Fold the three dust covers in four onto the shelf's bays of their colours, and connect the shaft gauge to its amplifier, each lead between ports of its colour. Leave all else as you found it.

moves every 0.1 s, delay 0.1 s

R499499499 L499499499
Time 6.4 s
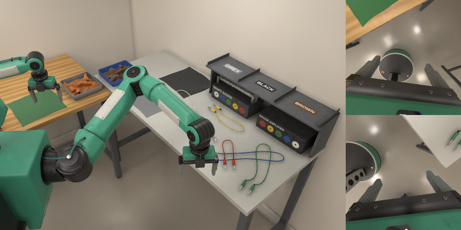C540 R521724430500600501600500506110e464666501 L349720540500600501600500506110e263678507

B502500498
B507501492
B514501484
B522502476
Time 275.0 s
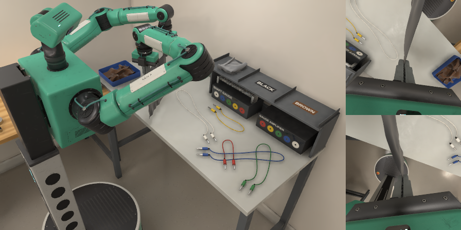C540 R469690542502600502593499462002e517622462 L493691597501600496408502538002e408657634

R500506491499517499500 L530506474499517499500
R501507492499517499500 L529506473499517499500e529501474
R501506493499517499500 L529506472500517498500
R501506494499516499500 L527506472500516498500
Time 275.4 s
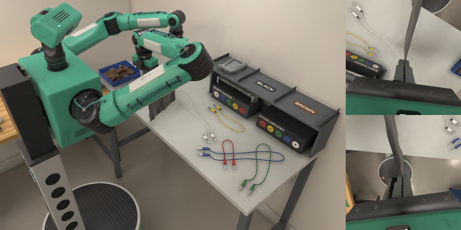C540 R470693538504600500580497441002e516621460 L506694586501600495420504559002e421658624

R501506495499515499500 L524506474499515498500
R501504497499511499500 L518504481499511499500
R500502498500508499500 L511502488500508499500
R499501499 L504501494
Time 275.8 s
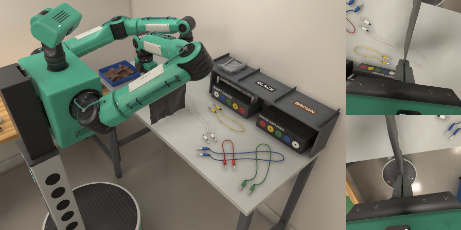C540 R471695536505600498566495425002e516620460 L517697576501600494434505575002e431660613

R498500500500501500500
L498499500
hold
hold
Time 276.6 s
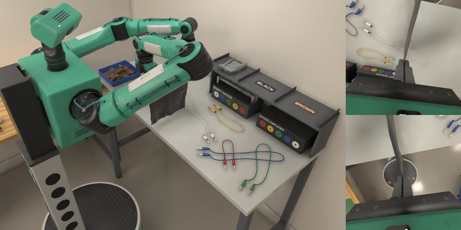C540 R471696536505600498564495423002e516620459 L518697574501600494437505577002e433660611

R498499501
hold
hold
hold
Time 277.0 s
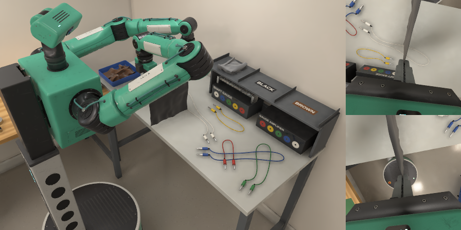C540 R471696536505600498564495423002e516620460 L518697575501600494437505577002e432660612

R497501502 L497501502
R495504505e499499508 L495503505
R491507509501500501500e499500513 L492507509501500501500
R489510512 L489510511
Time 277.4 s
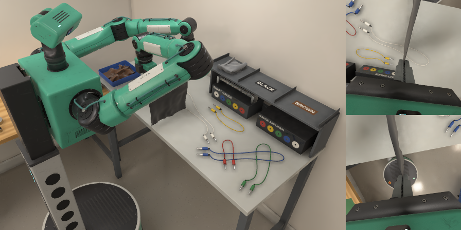C540 R470697537505600498564495423002e515620461 L518698575501600494437505577002e432660613

R488512513502501501500 L488511512501500501500
R488513513502501501500 L487512514501500501500
R487513514502500501500 L487512514502500501500e491504511
R487512514502500501500 L487513514502500501500
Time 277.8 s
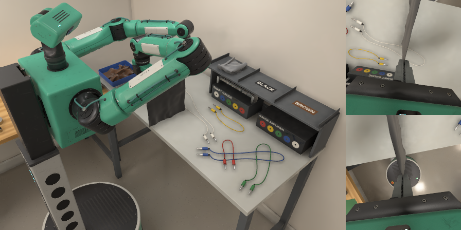C540 R466702542504600500563498423002e515620469 L513703581500600496436503577002e428663617

R487512514 L488512513
R487512514501500501500 L488512514501500502500
R487512514501500501500 L487512514
R487512513e496504521 L487512515501500501500
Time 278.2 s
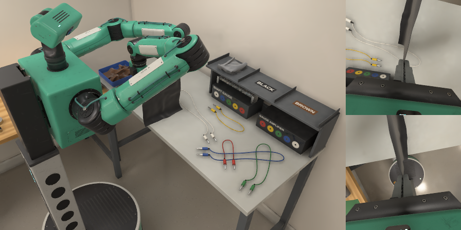C540 R461707548502600502563500423002e514622477 L509709586498600498436500577002e424665622

R487512514501500501500e495503521 L487512514
R487511514e496505521 L487511514501500501500
R487512514502500501500 L487511514
R487512514 L488512514501501501500
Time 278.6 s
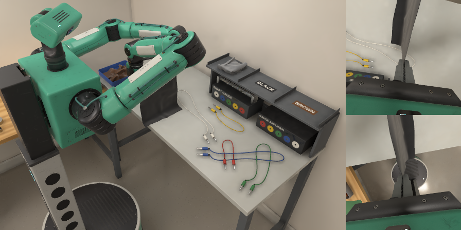C540 R456713554501600503563502423002e512624487 L503714593497600499436499577002e419668627

R488512514 L488512513
R488512513501500500500 L488511513501500500500
R487512513 L487511514
R487511514501501501500 L487511513501500501500e489502508
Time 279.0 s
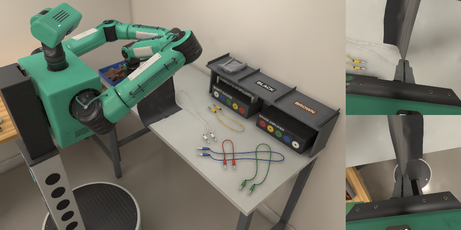C540 R451718560500600504564503423002e510626495 L499719599496600500437497577002e414671631

R487511513501501501500 L488512514e491503507
R488511513502500501500 L489511513502500501500
R488512513 L488511514
R487513513501500501500 L487512513
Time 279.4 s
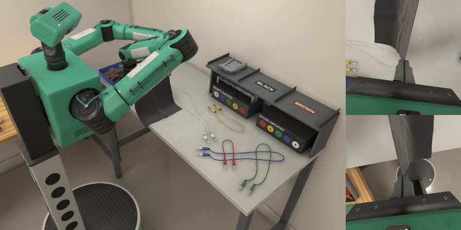C540 R446723566499600506563505423002e507629504 L494725605495600502437495577002e409672635

R488511514 L488512513501500501500
R488511514501500501500 L488512514
R488512513e491509516 L488512514501500501500
R488512512502500501500 L488511513
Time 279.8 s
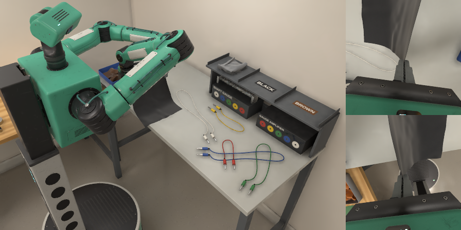C540 R441729572498600507563506423002e504634511 L489730611494600503437494577002e404675638

R488511512 L488511512501500501500
R489510511 L490509511e492502504
R492507509 L493507508501500500500e494501503
R495504505 L495504506501500500500e496501502
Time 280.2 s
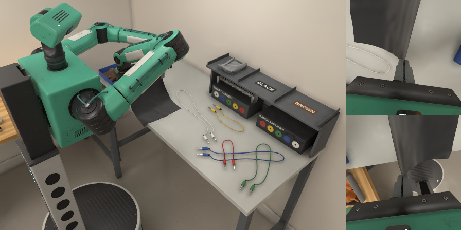C540 R436734578497600508563508423002e500637518 L484735617493600504437492577002e399678641

R497502501 L497502502
hold
R500499498501500501500
hold
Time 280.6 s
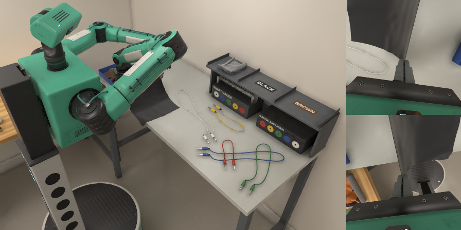C540 R435735580497600508563508423002e498638520 L483737619492600504437492577002e397678642

hold
R499499499
hold
L500499498
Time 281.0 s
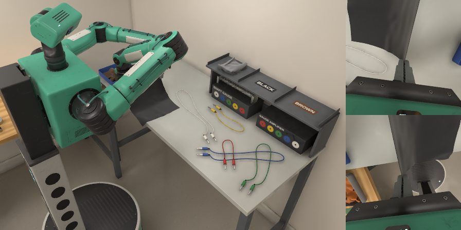C540 R435735580496600509563509423002e499638519 L483737619492600504437492577002e397678642

R500499498 L501499497
hold
hold
hold
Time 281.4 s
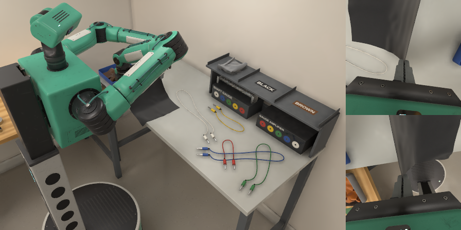C540 R435735580496600509563509423002e499638519 L483737618492600504437492577002e398678642

R501499496 L501499496501501500500
R503500493501501501500 L504499493502501501500
R506500489503501502500 L508500488503501502500
R509500486504501503500 L510500484504501503500
R511501484505501504500 L511501482505501504500
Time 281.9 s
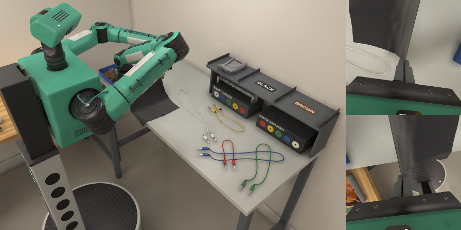C540 R436735578495599511563511423002e501638517 L484737616491599507438489577002e401678640

R511502483505501504500 L512501482506501504500
R510503483505501504500e518502477 L512503482506501504500
R510504484506501504500e517503477 L511504482506501504500
R510506484506502505500e518506476 L510505482506501504500
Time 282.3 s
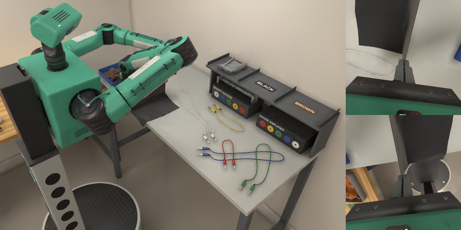C540 R440736572490598517561519423002e508638508 L489738610486598513439481577002e411677634

R510507483506502505500e518508475 L510506483506501505500
R510508484506501505500e518512475 L510507484506501505500
R510510486506501504500e519516475 L510509484507501505500
R509511487507501504500e517517476 L509511485507501504500
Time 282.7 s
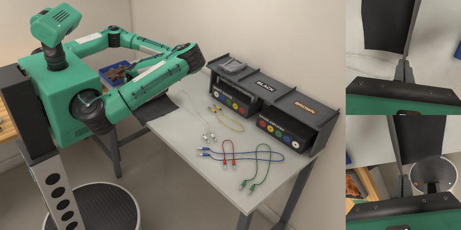C540 R445739565483595527557531424002e516641498 L494741602479595523442469576002e421677626

R508512487507501504500e517519475 L509512485507501504500
R507513487506501504500e516522476 L508512486506501504500
R508514487506501504500e516524474 L509512486506501504500
R508514488506500504500e515524472 L508513488506500504500
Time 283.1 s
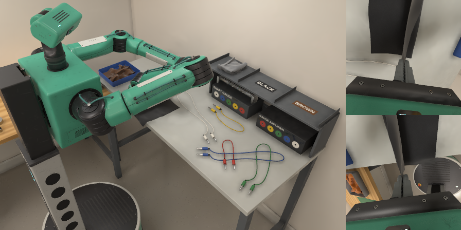C540 R449745560477591536554542427002e523649487 L499746596473591532446458573002e430679616

R508516488506500504500e513526472 L507515488506500504500
R507517489505501504500e510526476 L506516489506500504500
R506517490505501504500 L507516490505500504500
R506517490505500503500 L506516491505500503500
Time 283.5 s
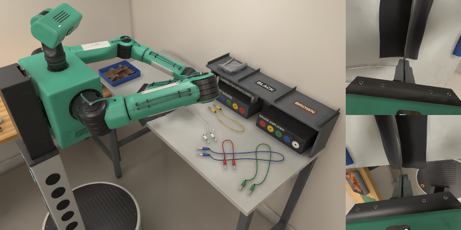C540 R453751555472586543551551431002e528659476 L502752591467586540449449569002e437683606

R506516490505500503500 L505516491504500503500
R504512493504500502500 L503511493504501502500
R502508496502500501500 L501507496
L500502499501500500500
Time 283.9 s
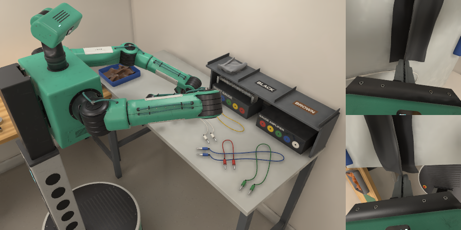C540 R456757551468581549548558434002e531669466 L505759587463582545451442566002e442688596

R499500500
hold
hold
L499499499
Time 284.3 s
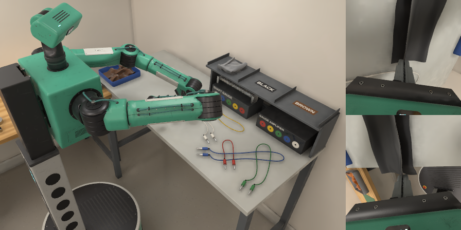C540 R456758551468581549548559435002e531670465 L506760587463581545451442565002e442688595

hold
R498500501 L498499501
hold
L498499501
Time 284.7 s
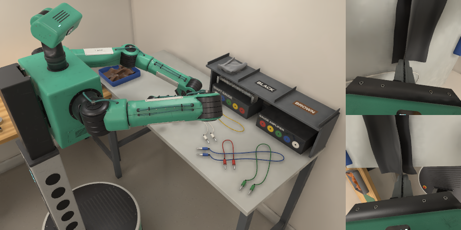C540 R456759551468581549548559435002e531670466 L506760587463581545452442565002e442689595

hold
hold
R499499499500500500518 L499499499500500500518
R499498499
L499498499
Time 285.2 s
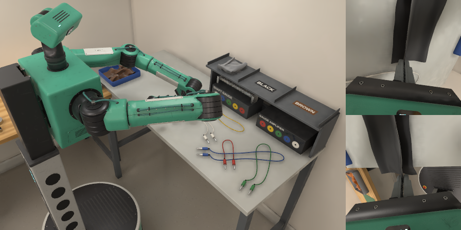C540 R456759551468581549548559435014e531670465 L506760587463581545451442565006e442689595

R499499500
hold
hold
hold
R501499497 L501499497
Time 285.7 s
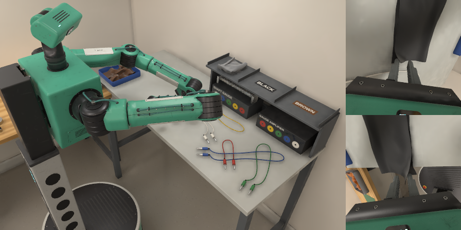C540 R456758551468581549548559435020e531670465 L506760587463581545452442565020e442688594

R504498494500500500503 L504498493500500500503
R508495489 L507495488
R510492486500500500504 L509491486499500499505
R511486489 L507483487497500498500
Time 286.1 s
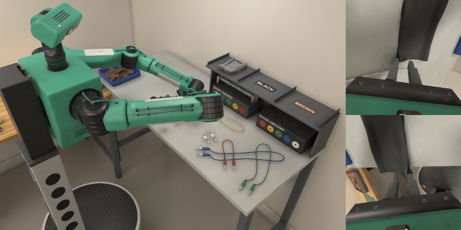C540 R459757548468581549548559435027e531668462 L509758583463581545452442565028e444689591

R510479493500500500506e498480482 L504476490496500496506e500485503
R509473498500499499500e498484481 L500469494494499495500e497480513
R507472501500498497504e498487485 L497467497493498494503
R506477503499496494500e498484496 L493472502493495494500
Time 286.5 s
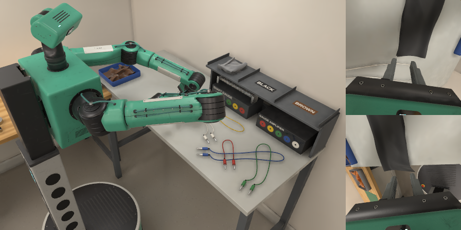C540 R464748545468581549549559435037e531661453 L510748579468586539448449568037e444683592

R506483504498494491500 L490479505493491494500
R506490505498492487500 L488486508494488495500e489491522
R506493505498491485504 L488488509494487495504e486487523
R506494504498491485500 L487489509494487495500e486491523
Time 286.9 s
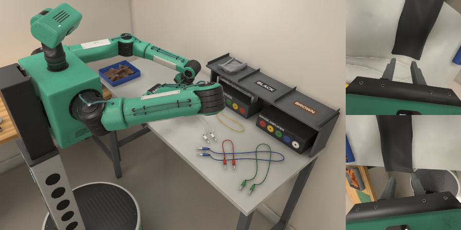C540 R467742547476586545563549439041e529653454 L507740581471592527435460565041e439677603

R506494505498491485500 L487490509494487495500e483497524
R507495505498491484500 L487491509494486495500e482500524
R507494506498491484504 L487490510494486495504
R506494505498491485500 L487490510494487496500
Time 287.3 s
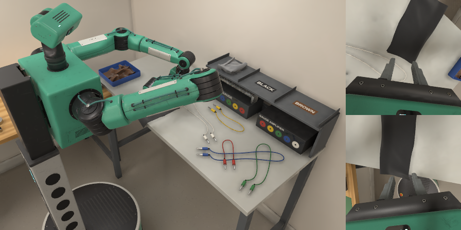C540 R471740548491591540580531448045e527645463 L502737585475596513420472553045e432674614

R507493505498490485500 L487490510494487495500
R507493505498490484500 L487490509494486495500
R507493506498491484504 L487490509494486495504
R506493506498491485500e489483522 L488490509495487495500
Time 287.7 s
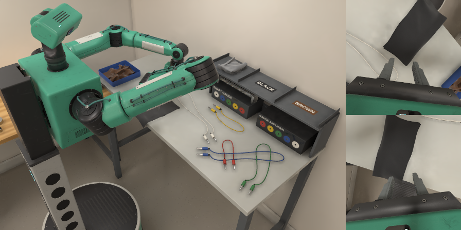C540 R474738551506592538591510460049e523638470 L497733589481598500409482538049e423675624

R507493506498491485500e488483521 L488490509495487495500
R506494505499491486500e489486518 L488492508495487494500
R505495504499491487503 L488494507495486493503
R504496505499491489500 L489496505496486491500
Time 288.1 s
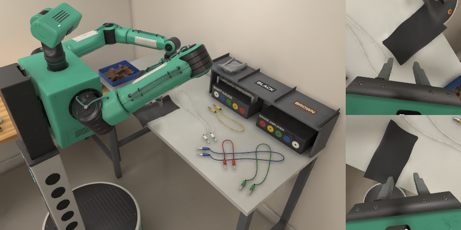C540 R478735553520590537596490472052e519631478 L492729593490599490403492521052e413675632

R504497505500491491500 L488500503497487490500
R503499504500491493500 L488501502498487489500
R503499503500491494500e502504500 L489501501498486489500
R503499503500491493500 L489501501498486489500
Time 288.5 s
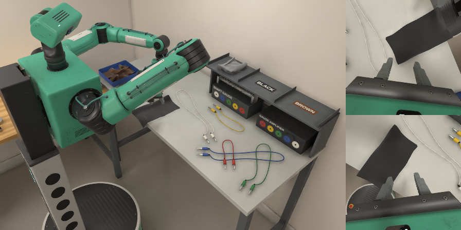C540 R479734555526588540596478485052e516628482 L488729594508599486400508501052e401678640

R503499503500491493504 L489502501498486489504
R502498504500491493500e504507501 L488501502498486489500e472505512
R502498504500492493500e508514498 L488501502498487488500
R503499503500492493500e506510498 L489501502499487488500
